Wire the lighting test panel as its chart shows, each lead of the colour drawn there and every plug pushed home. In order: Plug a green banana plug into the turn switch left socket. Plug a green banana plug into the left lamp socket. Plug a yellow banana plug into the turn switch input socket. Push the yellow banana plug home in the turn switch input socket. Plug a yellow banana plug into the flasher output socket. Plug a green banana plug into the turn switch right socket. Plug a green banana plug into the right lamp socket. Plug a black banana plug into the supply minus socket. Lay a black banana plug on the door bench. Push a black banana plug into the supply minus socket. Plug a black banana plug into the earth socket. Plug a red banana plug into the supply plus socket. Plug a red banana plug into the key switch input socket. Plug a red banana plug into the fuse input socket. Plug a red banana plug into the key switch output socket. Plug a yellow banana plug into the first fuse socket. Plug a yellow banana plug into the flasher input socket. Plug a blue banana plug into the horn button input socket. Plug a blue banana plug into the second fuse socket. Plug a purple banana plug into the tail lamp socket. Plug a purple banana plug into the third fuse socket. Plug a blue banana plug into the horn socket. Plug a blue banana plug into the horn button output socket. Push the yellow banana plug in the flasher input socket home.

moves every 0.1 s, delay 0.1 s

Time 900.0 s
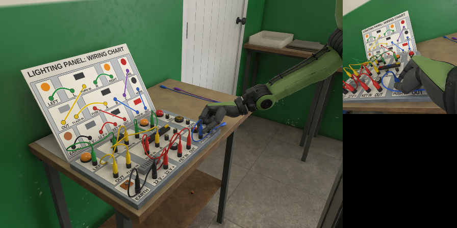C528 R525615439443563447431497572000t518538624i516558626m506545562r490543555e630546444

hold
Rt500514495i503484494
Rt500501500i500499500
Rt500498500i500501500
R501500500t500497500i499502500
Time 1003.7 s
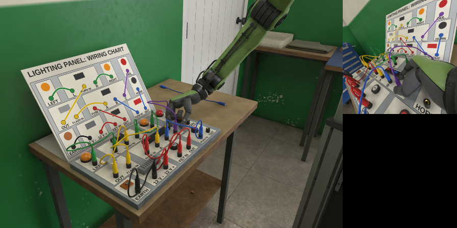C528 R503615446483567428403502525011t516528624i515565625m507543570r490542562e575527465

Rr500499503
Rm500500502
hold
hold
R501499500
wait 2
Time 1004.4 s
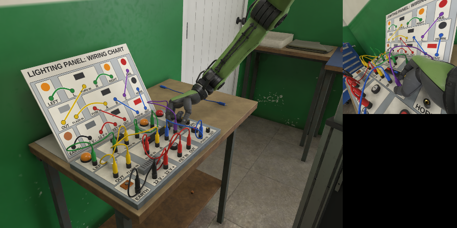C528 R503615446483567428403502525011t515528624i515565625m507543574r490541566e576527465

hold
R500498501500500500500
R501497503500499500500
R502494506500498500500
R502490509500496501500
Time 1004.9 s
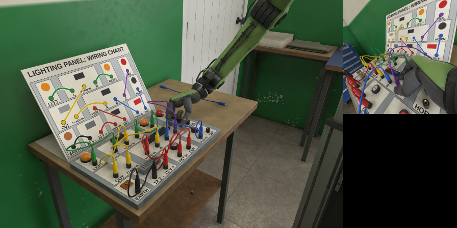C528 R503614447484567428403502524011t515528624i515565625m507543574r490541566e575526466

R501485511501494501500
R502482513501493501500
R501478513501491502500
R500475513501489502500
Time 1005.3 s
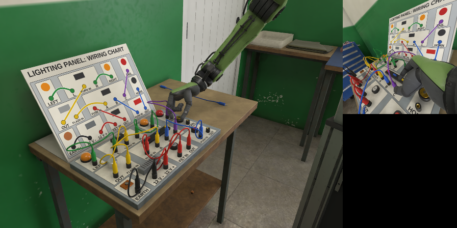C528 R505609451488568427401501517011t515528624i515565625m507543574r490541566e574521471

R499471510501487502500
R498470507502486502500
R497470502502485501500
R498472497502485501500
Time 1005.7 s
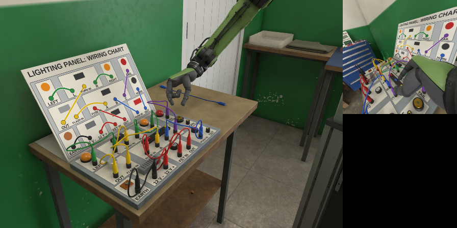C528 R505597456500569428400498498011t515528624i515565625m507543574r490541566e570511478

R499477494501487501500
R500483494500490500500
R501489495500493500500
R501493497500496500500
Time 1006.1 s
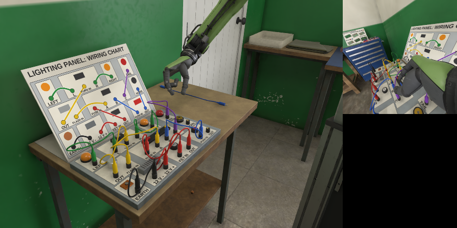C528 R505587454513571431402497479011t515528624i515565625m507543574r490541566e564501482

R501497499500498500500
R500499499
hold
hold
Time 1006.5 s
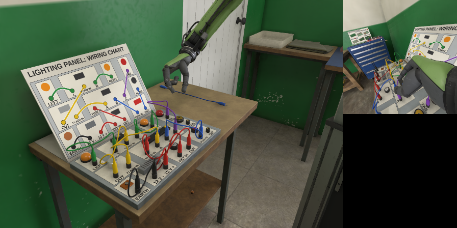C528 R505586453515571431403497476011t515528624i515565625m507543574r490541566e563499483

hold
hold
B500500496
B500500486
B500500471
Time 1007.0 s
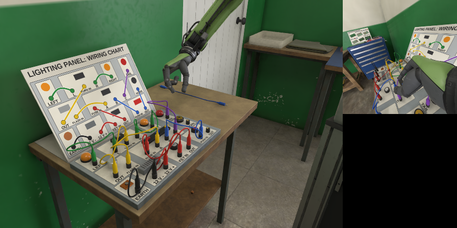C528 R506586454515571431403497476011t515528624i515565625m507543574r490541566e564499483

R501500501 B500500455
R502500502 B500500443
R502500502 B500500434
B500500429
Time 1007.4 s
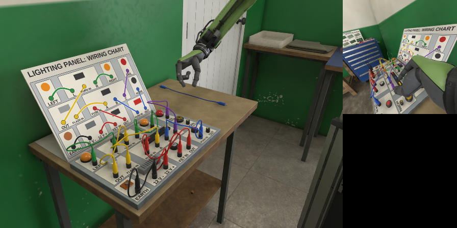C528 R517586469505571430401497490011t515528624i515565625m507543574r490541566e576499489

B500500427
B500500429
B500500435
B500500444
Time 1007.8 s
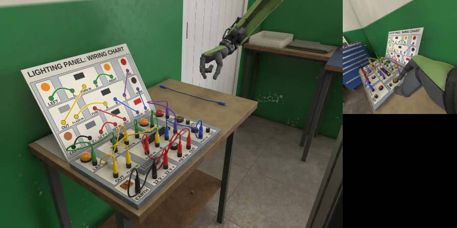C528 R539586489490571430401497512011t515528624i515565625m507543574r490541566e600499495

B500500455
B500500469
B500500485
R498499498
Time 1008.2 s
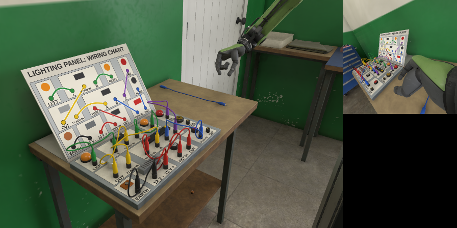C528 R552586497481571432403497524011t515528624i515565625m507543574r490541566e616500497

hold
hold
hold
hold
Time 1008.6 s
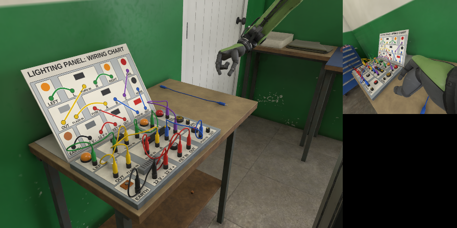C528 R552586497482571432403497523011t515528624i515565625m507543574r490541566e617499497

R497499501502499500500
R492498503504499499500
R485498507508498498500
R480499510512498497500
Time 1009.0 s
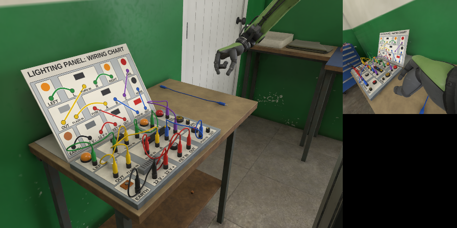C528 R550586498483574435402497522011t515528624i515565625m507543574r490541566e616498497

R477500512515498496500
R476502513517499496500
R477504514518501496500
R479506514518504497500
